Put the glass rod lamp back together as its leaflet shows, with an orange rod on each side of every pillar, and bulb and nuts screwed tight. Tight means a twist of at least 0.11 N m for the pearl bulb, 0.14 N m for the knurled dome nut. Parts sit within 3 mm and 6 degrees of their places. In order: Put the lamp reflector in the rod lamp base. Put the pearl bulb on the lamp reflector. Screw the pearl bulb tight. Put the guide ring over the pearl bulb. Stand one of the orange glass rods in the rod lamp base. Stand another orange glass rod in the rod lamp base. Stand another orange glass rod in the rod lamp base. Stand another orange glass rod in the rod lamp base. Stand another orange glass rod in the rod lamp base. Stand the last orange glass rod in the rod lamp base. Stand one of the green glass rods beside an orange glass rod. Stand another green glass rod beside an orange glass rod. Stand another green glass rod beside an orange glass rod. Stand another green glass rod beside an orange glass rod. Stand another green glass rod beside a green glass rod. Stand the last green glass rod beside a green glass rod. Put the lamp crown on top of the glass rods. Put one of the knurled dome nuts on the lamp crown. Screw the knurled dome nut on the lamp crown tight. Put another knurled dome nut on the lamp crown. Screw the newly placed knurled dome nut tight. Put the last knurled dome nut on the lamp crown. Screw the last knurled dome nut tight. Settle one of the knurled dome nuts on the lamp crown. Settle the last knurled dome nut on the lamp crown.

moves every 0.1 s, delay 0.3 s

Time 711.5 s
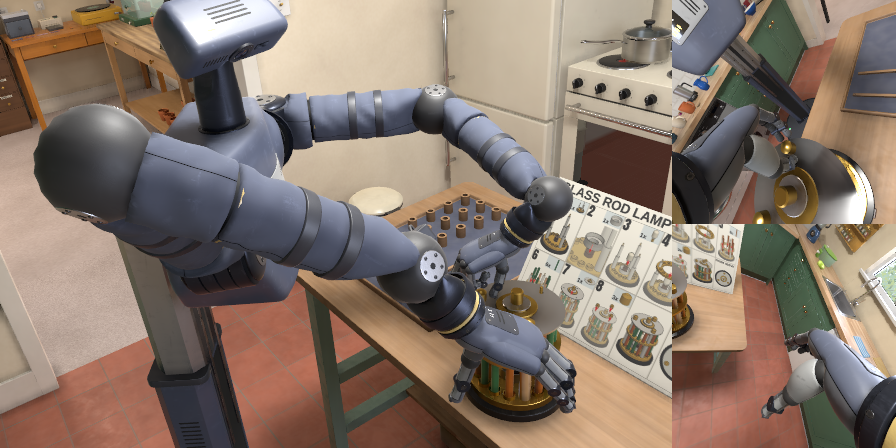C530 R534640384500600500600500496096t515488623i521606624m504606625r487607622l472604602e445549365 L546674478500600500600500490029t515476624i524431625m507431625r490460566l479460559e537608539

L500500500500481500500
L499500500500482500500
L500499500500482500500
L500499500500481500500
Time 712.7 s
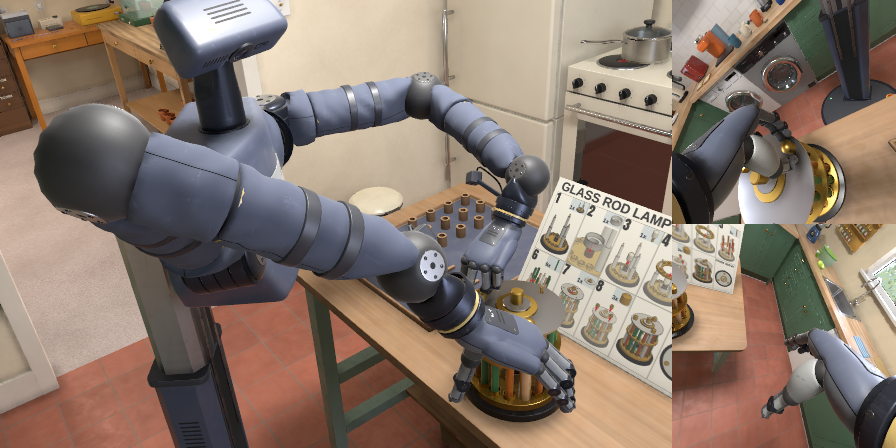C530 R534640384500600500600500496096t515488623i521606624m504606625r487607622l472604602e445549365 L547674478499600500572500570029t515476624i524431625m507431625r490460566l479460559e533607561

L500499501499481499500
L501499501499481499500
L500500500500482500500
L500499499500482500500
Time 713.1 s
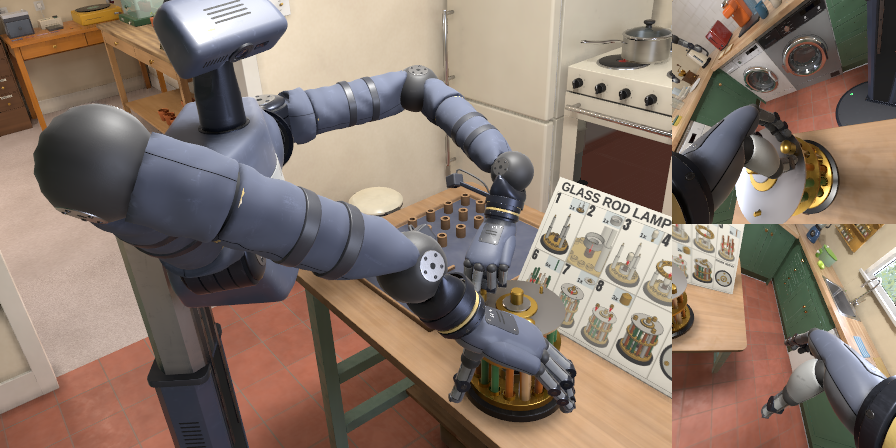C530 R534640384500600500600500496096t515488623i521606624m504606625r487607622l472604602e445549365 L547674478500600500549500587029t515476624i524431625m507431625r490460566l479460559e530604568

L499499499500483500500
L500500500500486500500
L500501501500489500500
L499500501500491500500
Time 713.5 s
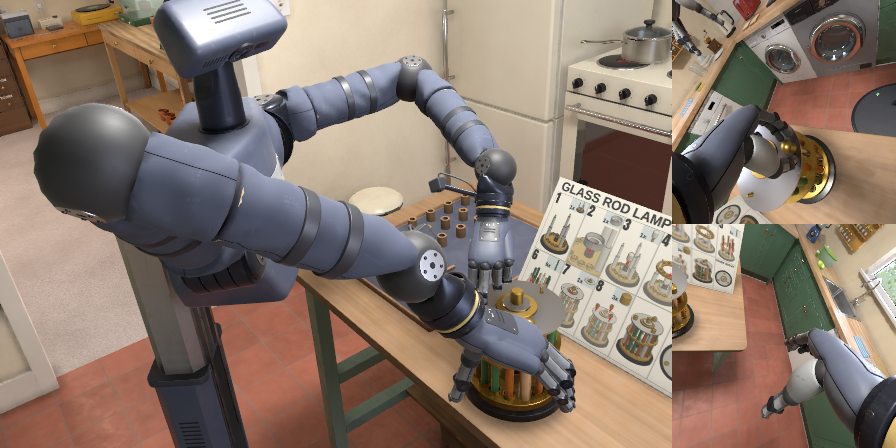C530 R534640384500600500600500496096t515488623i521606624m504606625r487607622l472604602e445549365 L547674478500600500523500597029t515476624i524431625m507431625r490460566l479460559e529599571

L500499500500493500500
hold
hold
hold
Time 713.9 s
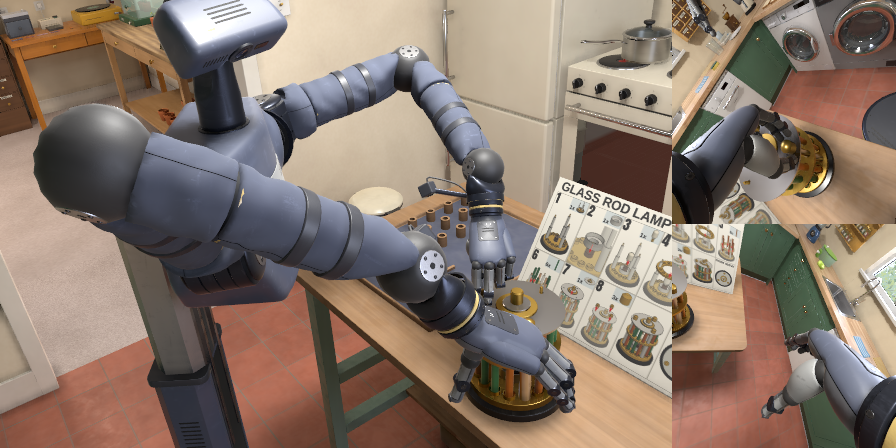C530 R534640384500600500600500496096t515488623i521606624m504606625r487607622l472604602e445549365 L547674478500600500506500600029t515476624i524431625m507431625r490460566l479460559e528595571

Lt500495500i500504500m500505500
hold
Lt500495500i500504500
Lt500495500i499504500m500505500
Li500504500m500505500
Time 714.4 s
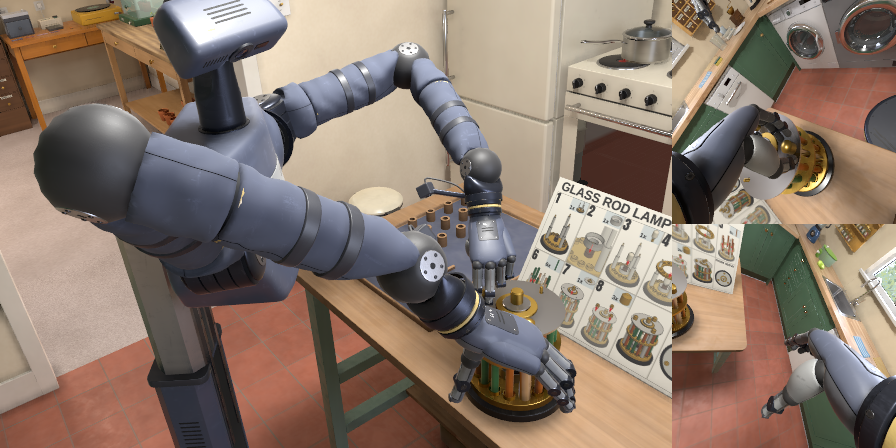C530 R534640384500600500600500496096t515488623i521606624m504606625r487607622l472604602e445549365 L547674478500600500505500600025t515474624i524433625m507433625r490460566l479460559e528595571

Lt500501500i500504500m500505500
Li500504500m499500500
Li500505500
Lt500493499i499501500m499503499
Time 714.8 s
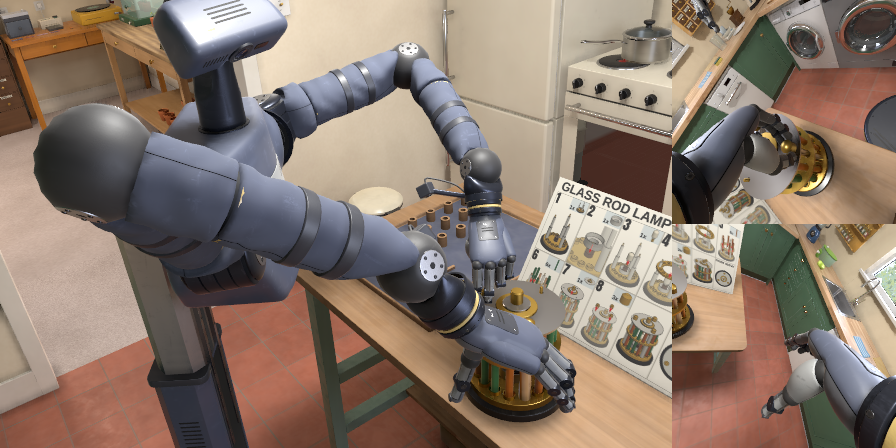C530 R534640384500600500600500496096t515488623i521606624m504606625r487607622l472604602e445549365 L547674478500600500505500600017t515470625i524438625m507438626r490460566l479460559e528595571

Lt501487497i499503498m500506498r500500498l500500498
Li499503498m500506498r500500497
Lt501488497i499505498m500506498l501500497
Li499506498m500507497r500500497
L499500500500501500500r500500497l501499498
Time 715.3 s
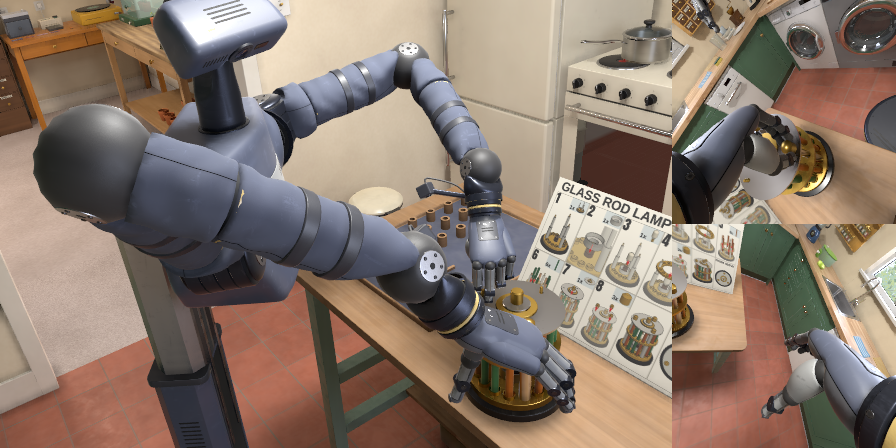C530 R534640384500600500600500496096t515488623i521606624m504606625r487607622l472604602e445549365 L547674478500600500505500600015t515470625i524439626m506440625r490460565l479460559e528595571

L500500500500503500500t501488496l500500498
L500500500500507500500r500500497l500500498
L500500501500510500500
L499500501500513500500r500499497l500499498
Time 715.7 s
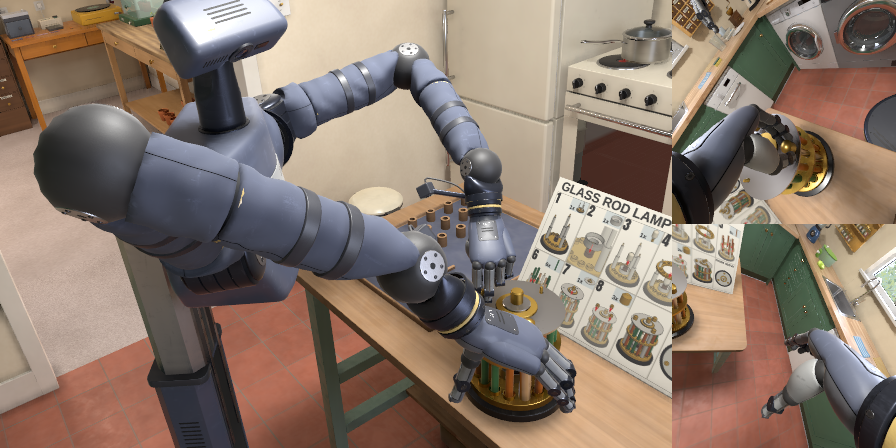C530 R534640384500600500600500496096t515488623i521606624m504606625r487607622l472604602e445549365 L547674478500600500506500600014t515469625i524440625m506440625r490460561l479460555e528595571

L499499501500516500500
L499499500500518500500
L499499500500518500500t500488497r499499499l500499498
L499499500500518500500
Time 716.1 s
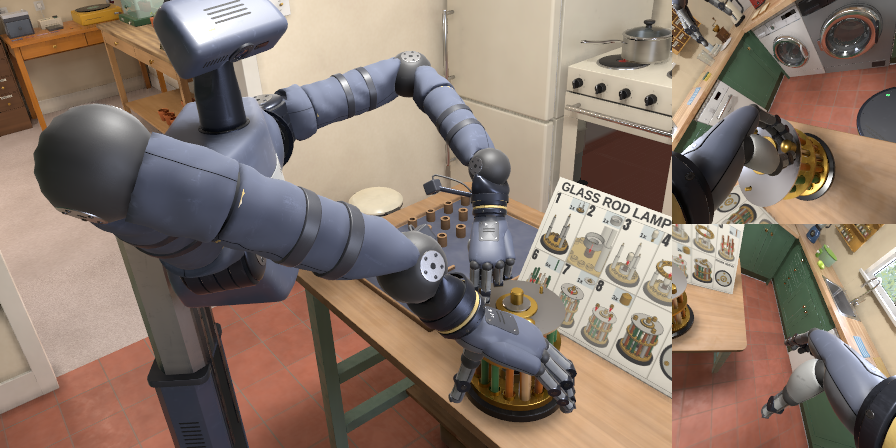C530 R534640384500600500600500496096t515488623i521606624m504606625r487607622l472604602e445549365 L547674478500600500526500597014t516469624i524439625m506440625r490459558l479459553e529601571

L499499500500519500500
L499499500500519500500r500499499
L499499500500519500500
L499499500500519500500
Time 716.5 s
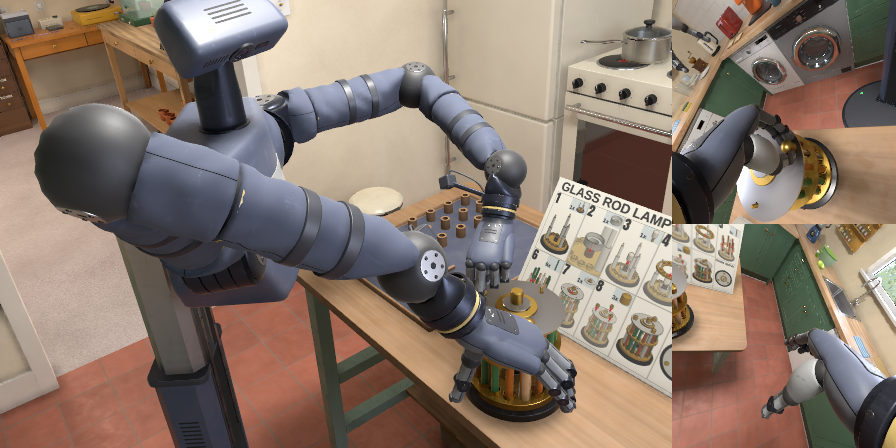C530 R534640384500600500600500496096t515488623i521606624m504606625r487607622l472604602e445549365 L547674478500600500549500587014t516469624i524439625m506440625r490459557l478458551e530605568

L499499500500519500500
L499499500500519500500
L500500500500518500500
L500500500500518500500t500486496i499506498m499507497r500499499
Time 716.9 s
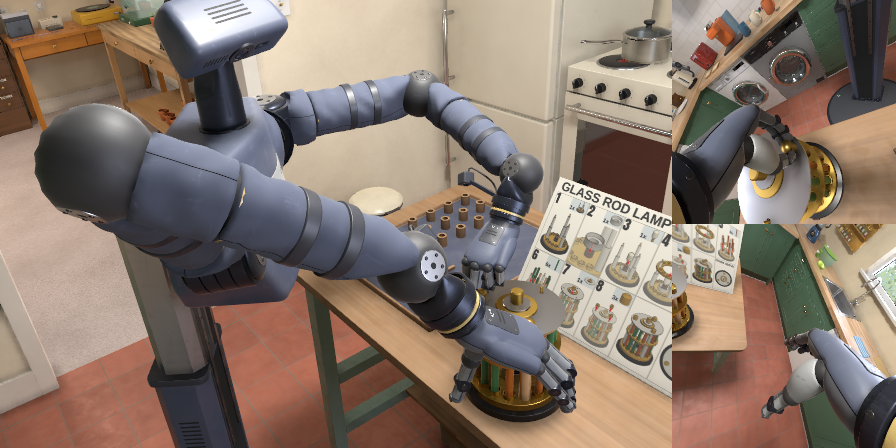C530 R534640384500600500600500496096t515488623i521606624m504606625r487607622l472604602e445549365 L547674478500600500574500567014t516469624i524439625m506440625r490458556l478458551e533608560

L499499500500519500500t500485496i499507498
L499499500500519500500t500488496i499505498m500506497
L499499500501519500500
L499499499501519500500t500486495i499506498m500507497
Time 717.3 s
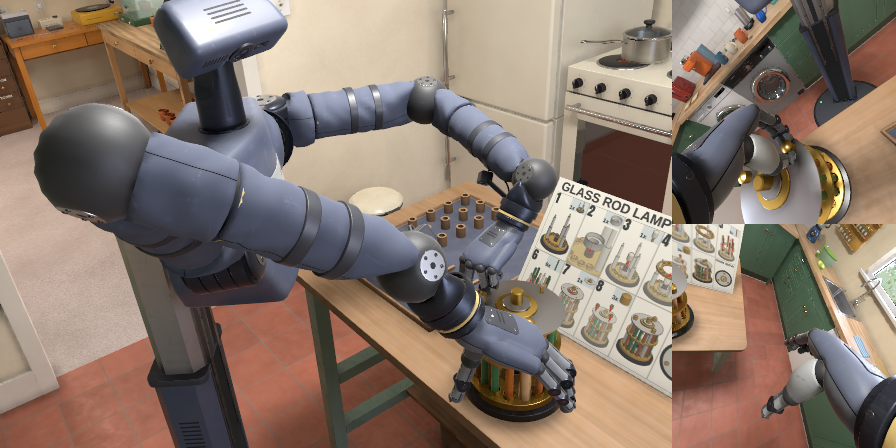C530 R534640384500600500600500496096t515488623i521606624m504606625r487607622l472604602e445549365 L547674478500600499590500544014t516469624i524440625m506441625r490457556l478458551e535609553

L499499500500519500500t499488497i499505499m500506498
L499499500500519500500
L499499500500518499500t499486496i499506499m500507497
L499499500500518499500t500483495i499506498
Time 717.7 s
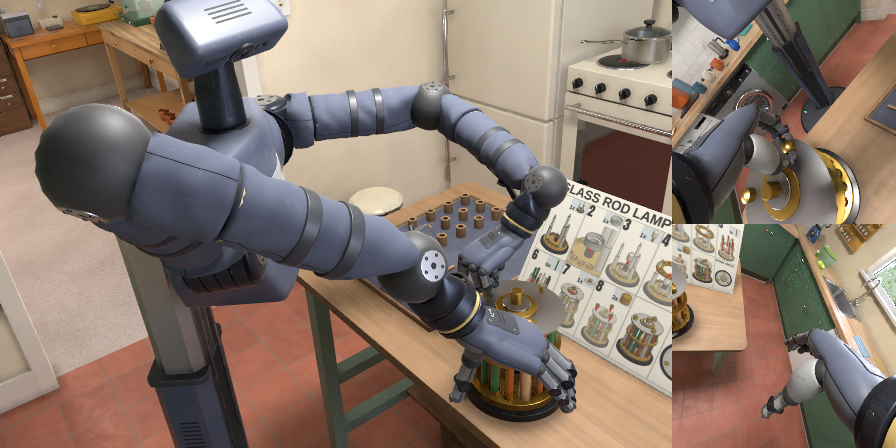C530 R534640384500600500600500496096t515488623i521606624m504606625r487607622l472604602e445549365 L547674478499600500599501516014t516469624i524440625m506441625r490457556l478458551e536609545

L499499500500519500500t500483494i499507498m499508496
L499500500500519500500
L499500500500519500500
L500500501501519500500
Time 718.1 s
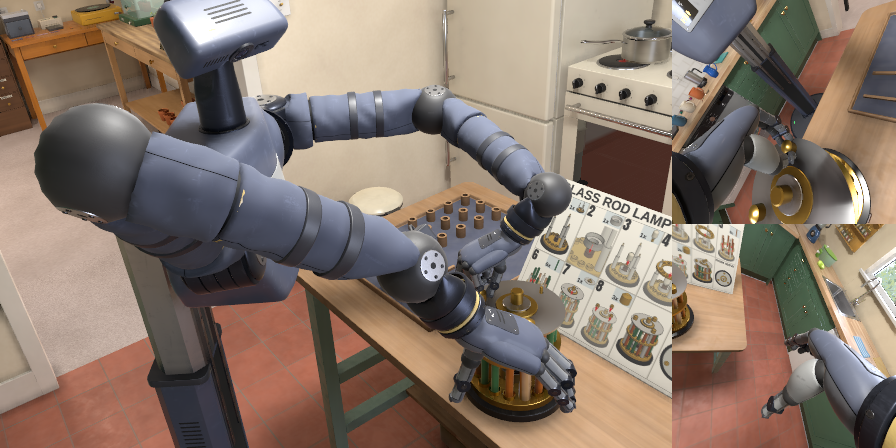C530 R534640384500600500600500496096t515488623i521606624m504606625r487607622l472604602e445549365 L546674478500600500599500488013t516469624i524440625m506441625r490457556l478458551e537609539

L500499501501519500500
L500499501500519499500
L499499501500519499500t499489497i499504499m500505498e499493490
L499499501500518500500
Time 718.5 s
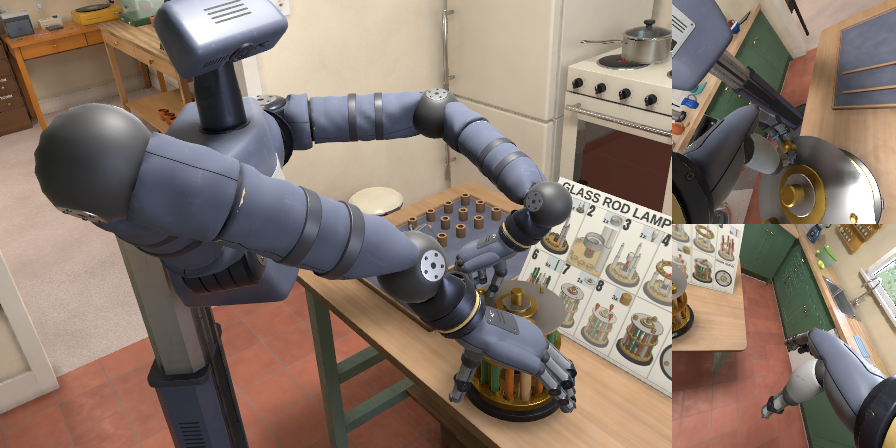C530 R534640384500600500600500496096t515488623i521606624m504606625r487607622l472604602e445549365 L547674478499600500592501460013t516469624i524440625m505441625r490457556l478458551e537609533

L500499500500518500500
L500499500500519500500
L500499501500519500500
L500499501500519500500e499489493
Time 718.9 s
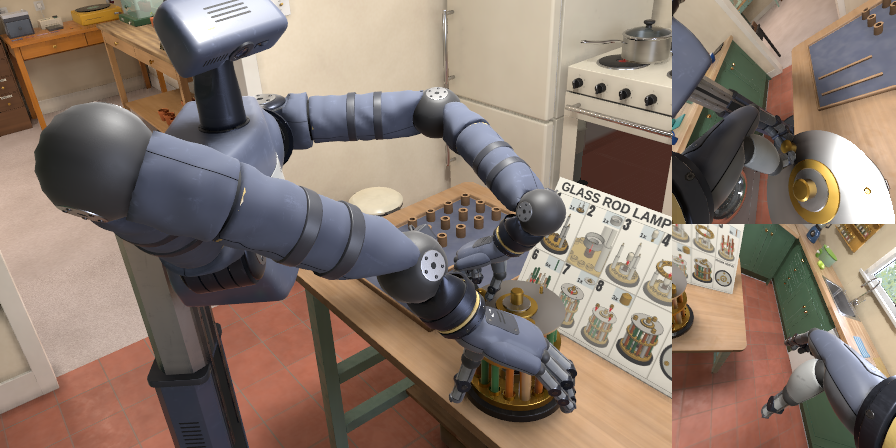C530 R534640384500600500600500496096t515488623i521606624m504606625r487607622l472604602e446548365 L547674478500600500577500436013t516469624i524440625m505441625r490457556l478458551e536606529

L500499501500519500500e499493495
L500499501500519500500
L500499501500518500500e500503500
L500499501500518499500e500506501
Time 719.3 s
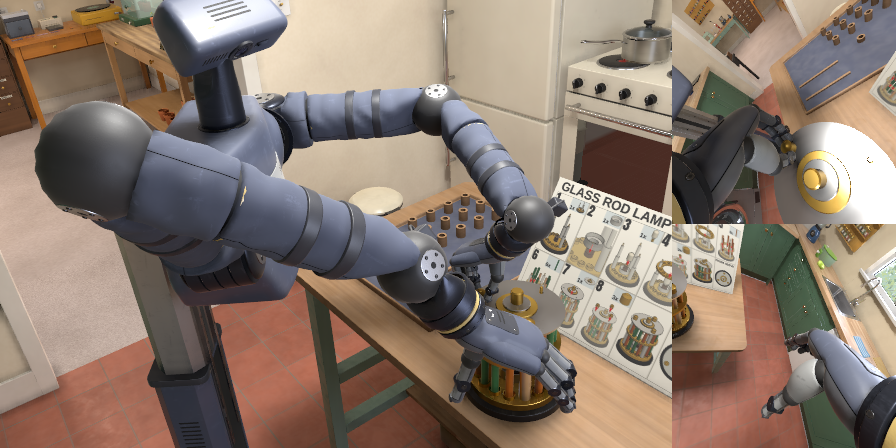C530 R534640384500600500600500496096t515488623i521606624m504606625r487607622l472604602e446548365 L547674478500600500555500417014t515469624i524440625m505441625r490457556l478458551e536604526

L500499501500519500500
L500499501500519500500
L499499501500519500500t499487496m501506497
L499499501500519500500t499485495i499505498m500507496
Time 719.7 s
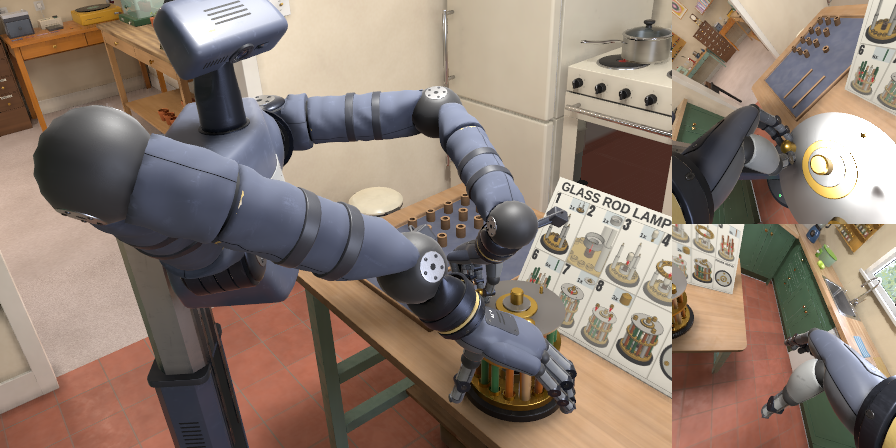C530 R534640384500600500600500496096t515488623i521606624m504606625r487607622l472604602e445549365 L547674478500600500530500404014t515469624i524440625m505441625r490457556l478458551e536605526

L500499501500518500500t499483495i499506498e500489500
Re502497499 L500499501500518500500m500508496
L499499501500519500500
L499499501500519500500
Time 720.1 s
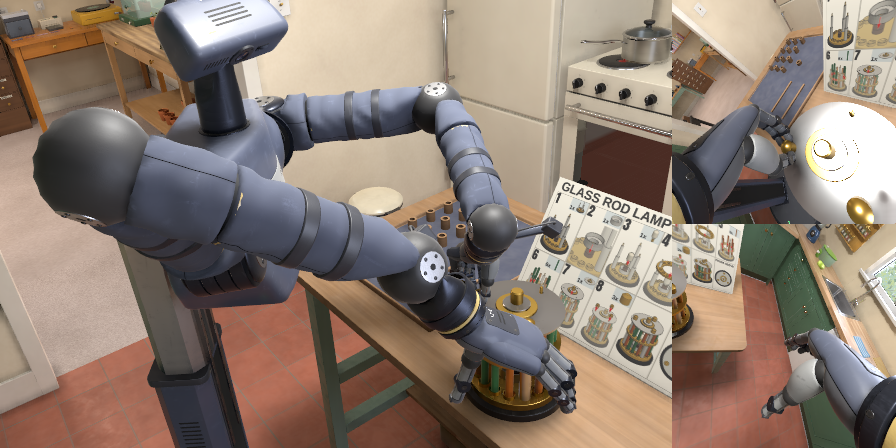C530 R534640384500600500600500496096t515488623i521606624m504606625r487607622l472604602e446548365 L547674478500600500502500400013t515469624i524441625m505441625r490457556l478458551e536602526

L500499501500519500500e501497506
Re500500500 L500499501500519500500
L500499501500518500500t500485495i499505498
L499498501500518499500t501483494
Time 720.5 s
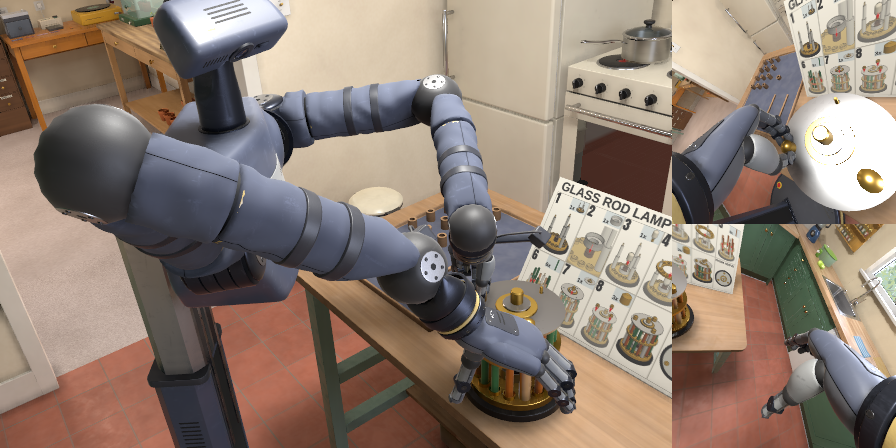C530 R534640384500600500600500496096t515488623i521606624m504606625r487607622l472604602e446548365 L547674478500600500473500404013t515469624i524440625m506441625r490457556l478458551e536600527

L499498501500519500500
L500498501500519500500i498506498
L500498501500518500500
L500498501500518500500
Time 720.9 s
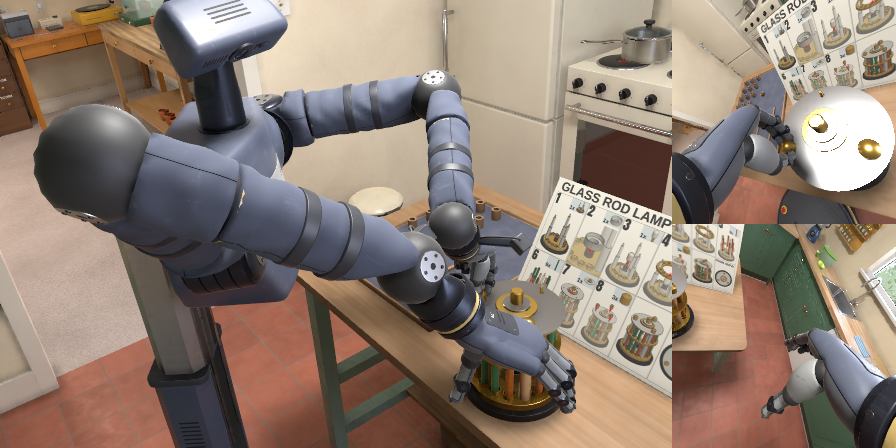C530 R534640384500600500600500496096t515488623i521606624m504606625r487607622l472604602e445549365 L546674478500600500447500415013t516469624i525440625m506441625r490457556l478458551e536598530

L500498501500519500500
L500499501499519500500
L500499501499519500500
L500499501500518500500
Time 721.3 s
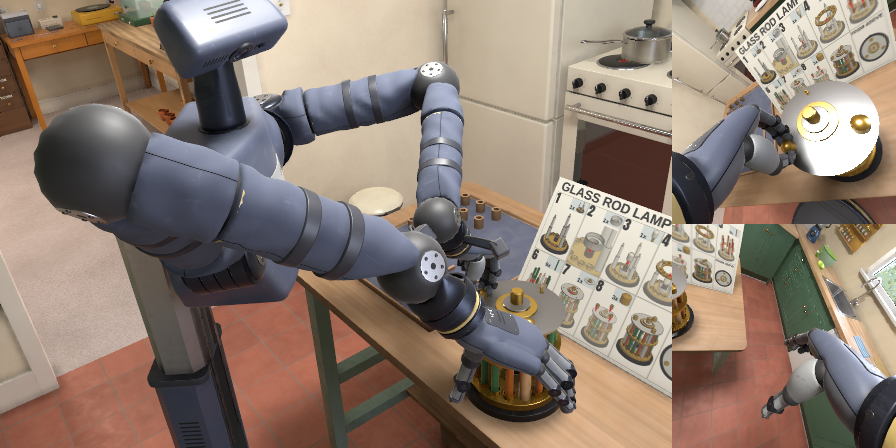C530 R534640384500600500600500496096t515488623i521606624m504606625r487607622l472604602e445549365 L546674478500600501428500431013t516469624i524440625m506441625r490457556l478458551e536596533

L500499501500518500500t499485495i499506498
L500499501500516500500t499484495
L500499501500512500500
L500499501500509500500
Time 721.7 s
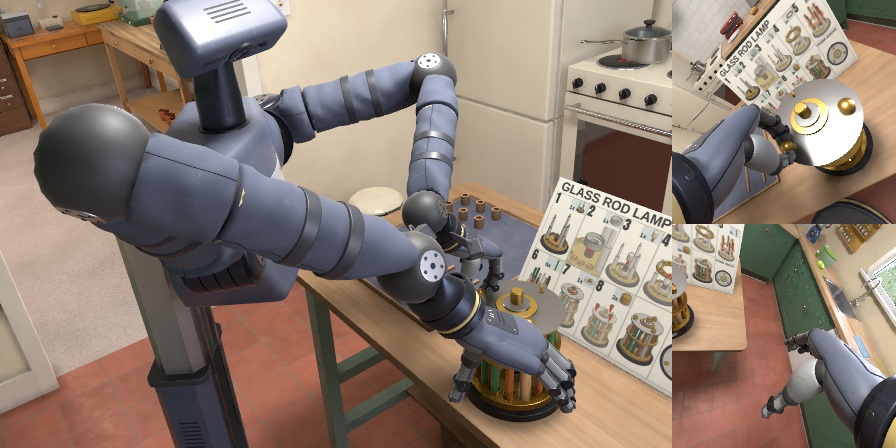C530 R534640384500600500600500496096t515488623i521606624m504606625r487607622l472604602e445549365 L546674478500600500410500457013t516469624i524440625m506441625r490457556l478458551e535592539

L500499501500508500500
L500499501499505500500
L500499501499502500500
hold
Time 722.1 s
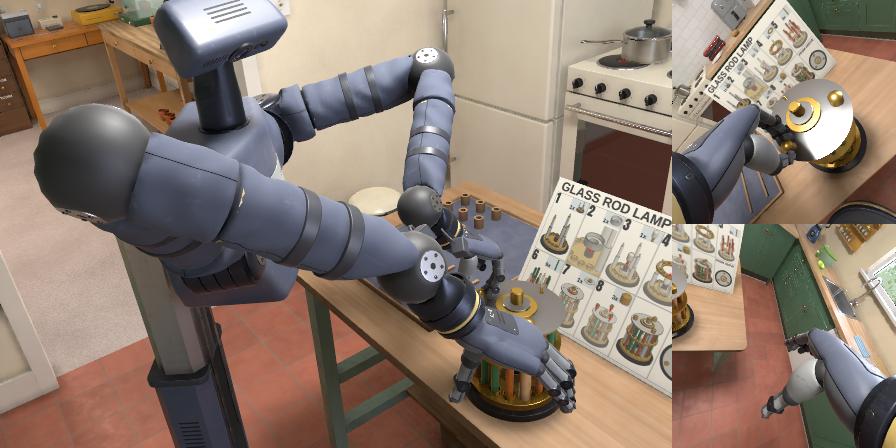C530 R534640384500600500600500496096t515488623i521606624m504606625r487607622l472604602e445549365 L546674478500600501404500472013t516468624i524440625m506441625r490457556l478458551e535591542

hold
Lt499492498i499503499m500504498
Lt501500500i500501500m500501500
Lt500501500i500498500m500498500
Lt500502500i500497500m500497500
Lt499503500i500496500m500496500
Lt499506500i500494500m500492500r500501502l500501501
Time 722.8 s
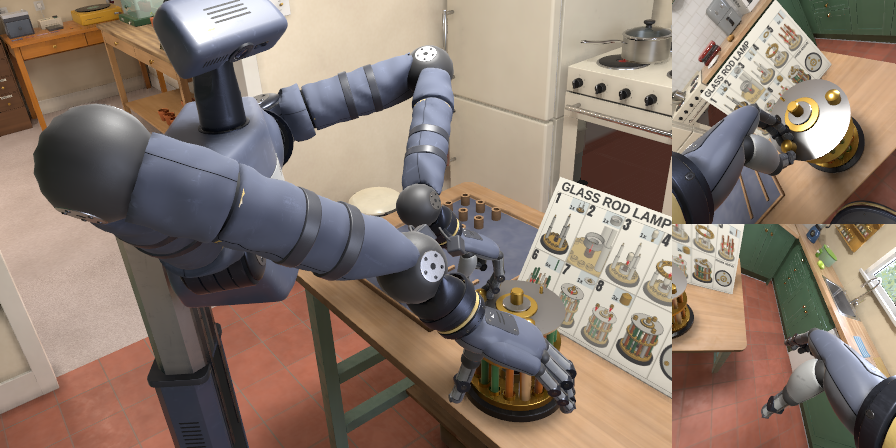C530 R534640384500600500600500496096t515488623i521606624m504606625r487607622l472604602e445549365 L547674478500600500403500474015t516470624i525439625m506440625r490457556l478458551e535591543

Lr500502506l500502505
L500500500t499502500i499496500r500501504l500501504
Lr500503504l501502504
Lr500501505l501501504
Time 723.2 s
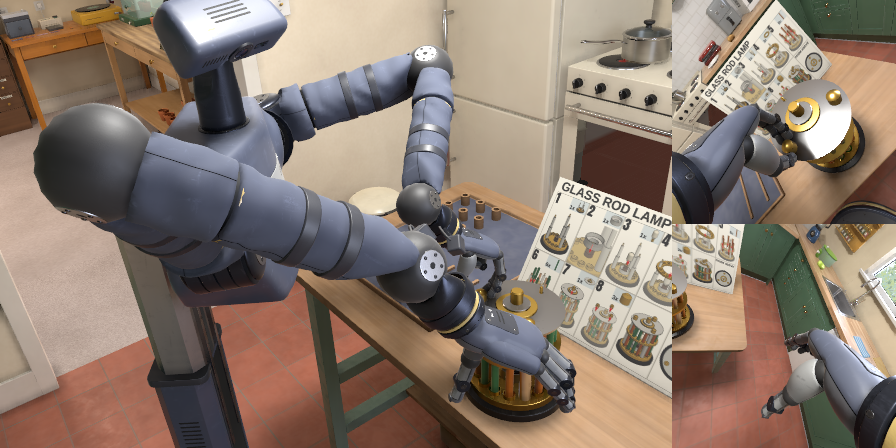C530 R534640384500600500600500496096t515488623i521606624m504606625r487607622l472604602e445549365 L546674478500600500404500474025t516474625i525434625m506434625r490458556l478459551e535590543

Ll501501504
hold
Lr500500502
Ll500500501
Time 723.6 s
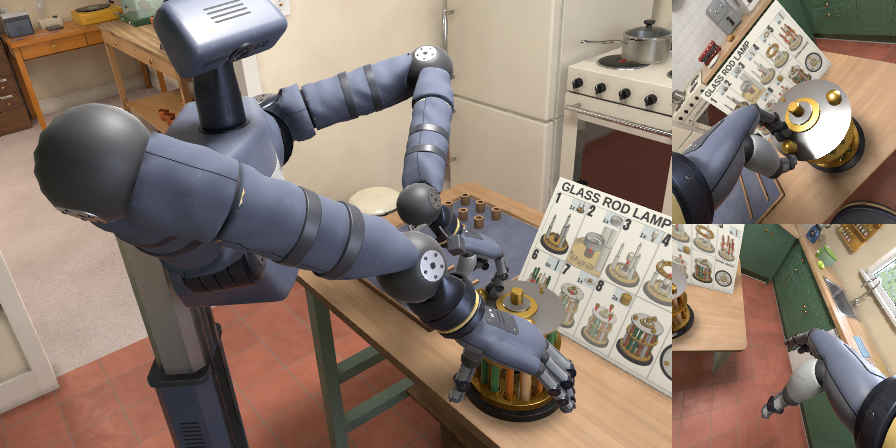C530 R534640384500600500600500496096t515488623i521606624m504606625r487607622l472604602e445549365 L547674478500600500404500474029t515475625i524431625m506431625r490460563l479461557e535590543

Lr500500501
L500500500500499500500
L500500500500496500500
L500500500500493500500
L500500500500490500500
L500500500500487500500
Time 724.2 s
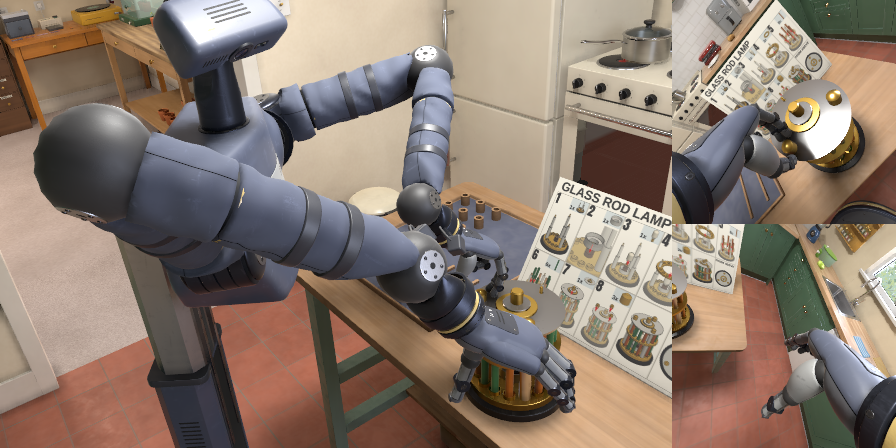C530 R534640384500600500600500496096t515488623i521606624m504606625r487607622l472604602e445549365 L547674478500600500404500472029t515475625i524431625m506431625r490460566l479461559e535591543

L500500500501484500500
L500500500501482500500
L499500499500482500500
L500500500500481500500
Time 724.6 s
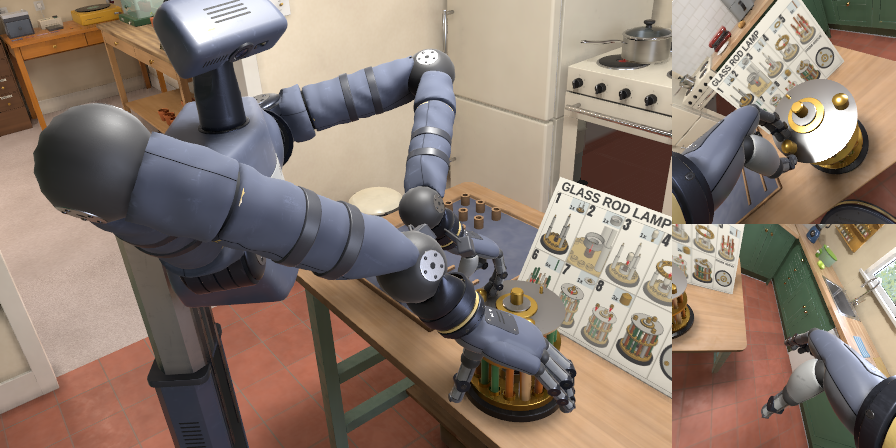C530 R534640384500600500600500496096t515488623i521606624m504606625r487607622l472604602e445549365 L547674478500600500410500456029t515475625i524431625m506431625r490460566l479461560e535593539

L500500500500481500500
L500500500500482500500
L500500500500482500500
L500500501500481500500
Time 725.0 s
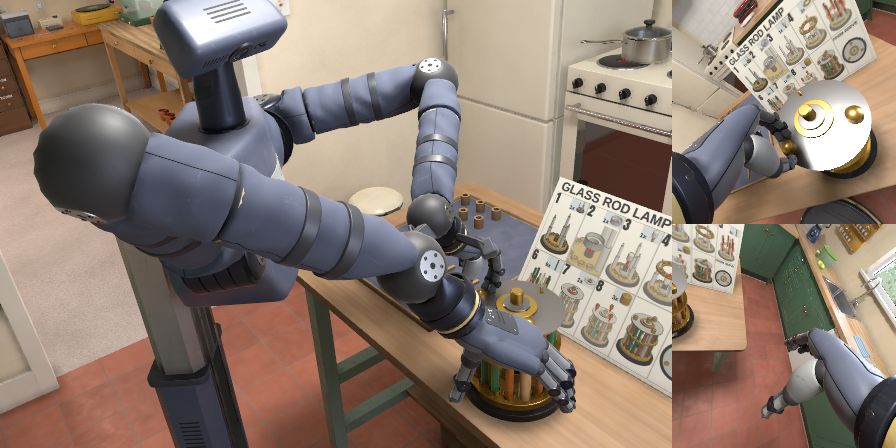C530 R534640384500600500600500496096t515488623i521606624m504606625r487607622l472604602e445549365 L547674478500600500426500433029t515475625i524431625m506431625r490460566l479461560e536596534

L500500501500481500500
L499500500500481500500e499498490
L500499500500481500500e497490487
L500499500500482500500
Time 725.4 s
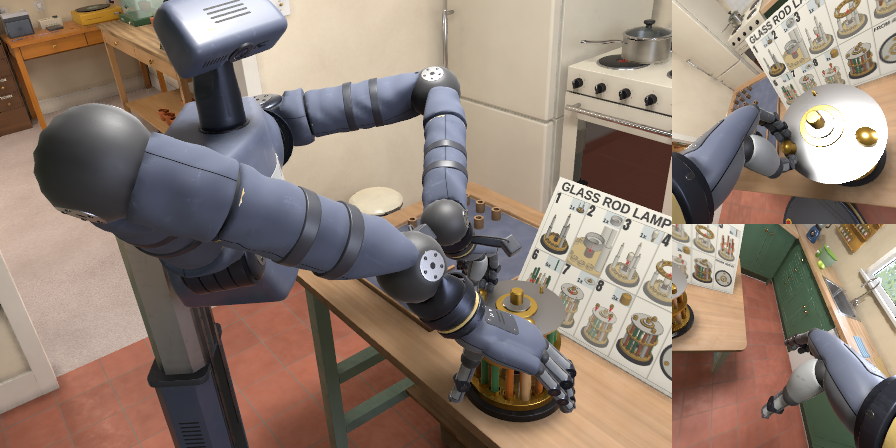C530 R534640384500600500600500496096t515488623i521606624m504606625r487607622l472604602e445549365 L547674478500600500448500415029t515475625i524431625m506431625r490460566l479461560e536599530

L499499499500482500500
L500499500500481500500e501512497
L501501501500481500500
L501501501500481500500
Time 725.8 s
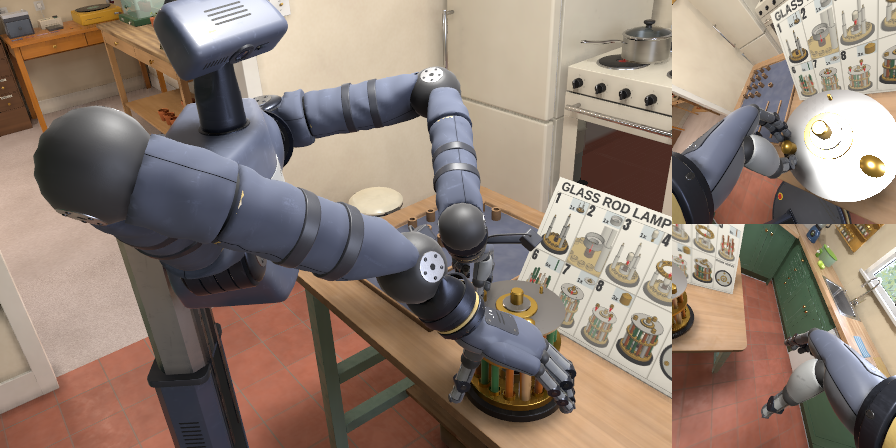C530 R534640384500600500600500496096t515488623i521606624m504606625r487607622l472604602e445549365 L546674478500600500474500404029t515475625i524431625m506431625r490460566l479461560e535597526

L500500501500482500500
L499500500500482500500e501512501
L499500500500481500500
L499501501500481500500
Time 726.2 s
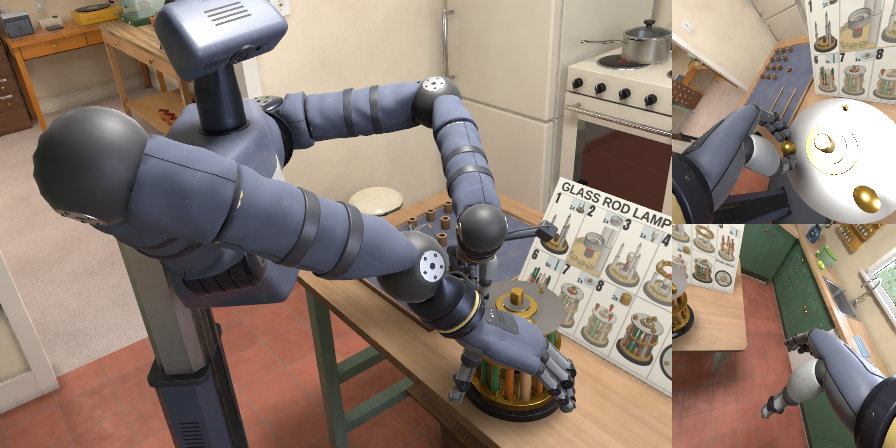C530 R534640384500600500600500496096t515488623i521606624m504606625r487607622l472604602e445549365 L547674478500600500502500400029t515475625i524431625m506431625r490460566l479461560e536602526

L500501500500482500500
L500501500500482500500
L500500499500481500500e500498500
L500500500500481500500
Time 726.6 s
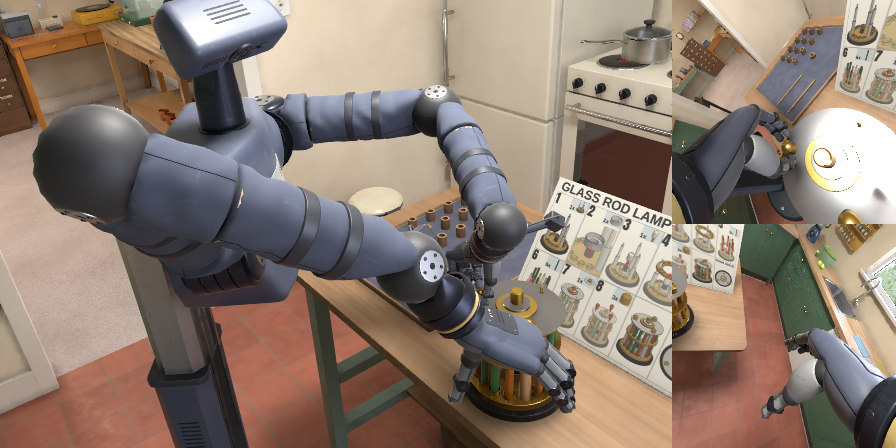C530 R534640384500600500600500496096t515488623i521606624m504606625r487607622l472604602e445549365 L546674478500600500530500405029t515475625i524431625m506431625r490460566l479461560e536606526

L500500500500481500500e500496501
L500500500500481500500e500491501
Re499501500 L501499500499482500500
L500500500499482500500e501499506
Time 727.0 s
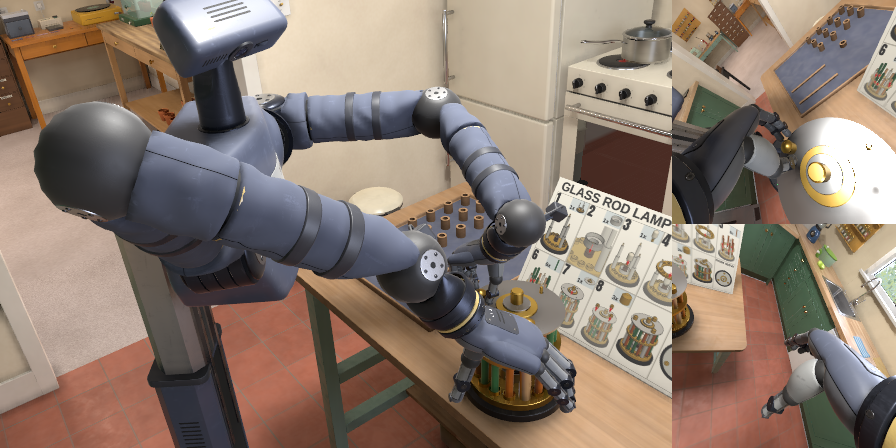C530 R534640384500600500600500496096t515488623i521606624m504606625r487607622l472604602e446548365 L546675478500600501556500417029t515475625i524431625m506431625r490460566l479461560e536605526

L499500500500481500500
L500499501500481500500
L500501501500482501500
L500500500499482500500
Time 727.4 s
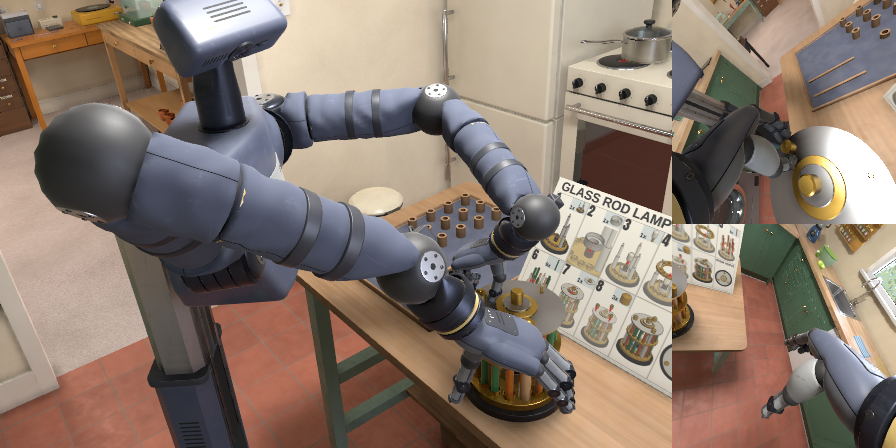C530 R534641384500600500600500496096t515488623i521606624m504606625r487607622l472604602e446548365 L546675478500600500575500433029t515475625i524431625m506431625r490460566l479461560e536604527

L500499500500481500500
L499499500500481500500
L500500500500481500500
L500500500499481500500
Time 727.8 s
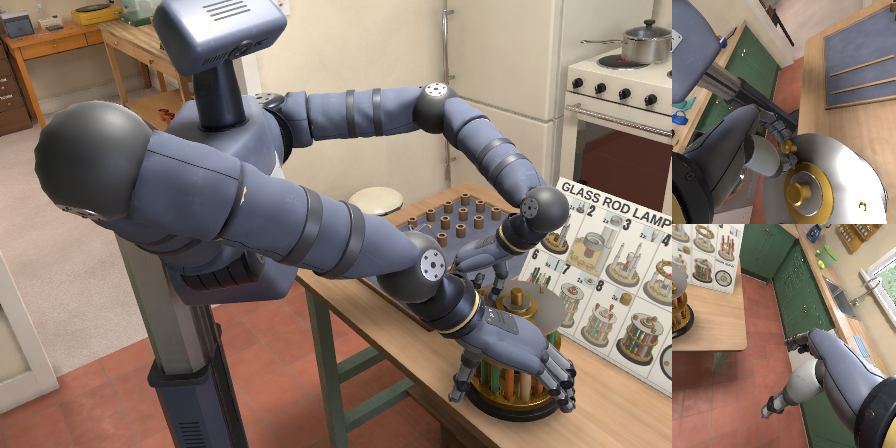C530 R534640384500600500600500496096t515488623i521606624m504606625r487607622l472604602e446548365 L546674478500600500592500461029t515475625i524431625m506431625r490460566l479461560e537605532

L500500500499481500500
L500500500500482500500
L500500500500482500500
L499500500500481500500
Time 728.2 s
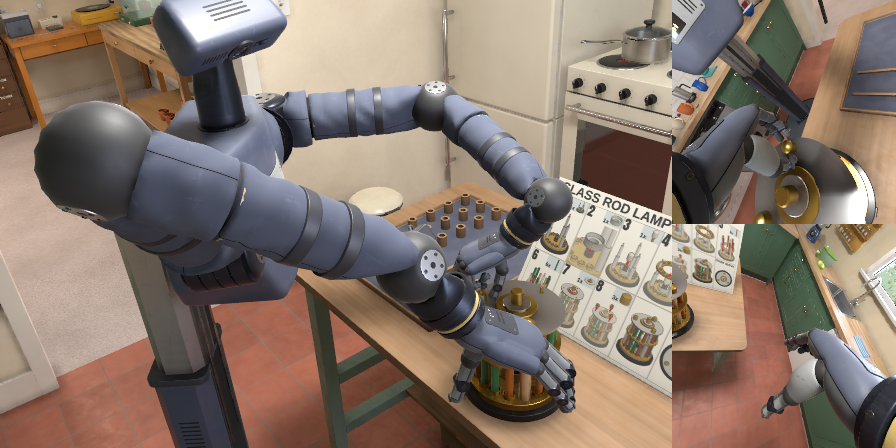C530 R534640384500600500600500496096t515488623i521606624m504606625r487607622l472604602e446548365 L546674478500600500599500489029t515475625i524431625m506431625r490460566l479461560e537606539

L499500500500481500500
L500500501499481500500
L501500501499482500500
L501500500500482500500
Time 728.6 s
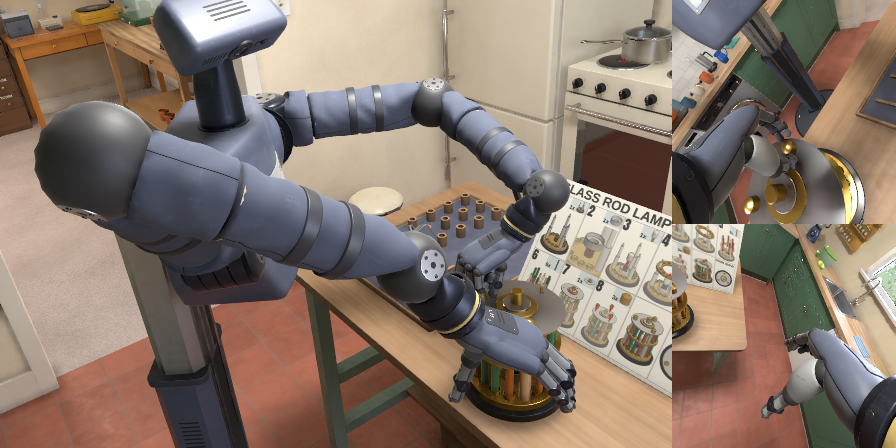C530 R534640384500600500600500496096t515488623i521606624m504606625r487607622l472604602e446548365 L546674478500600501599500517029t515475625i524431625m506431625r490460566l479461560e536606545

L500500499500481500500
L500500500500481500500
L500499501499481500500
L500499501499481500500
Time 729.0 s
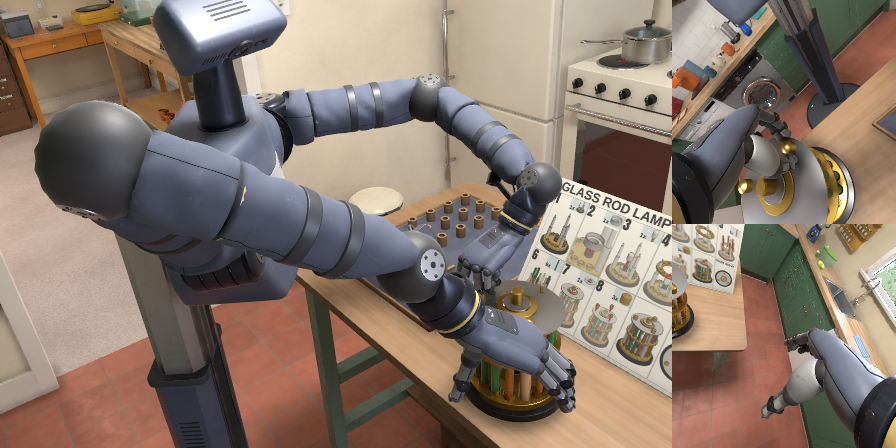C530 R534640384500600500600500496096t515488623i521606624m504606625r487607622l472604602e446548365 L547674478500600501590500544029t515475625i524431625m506431625r490460566l479461560e535606552

L500500501500482500500
L500500501500482500500
L500500500500481500500
L500500500500481500500
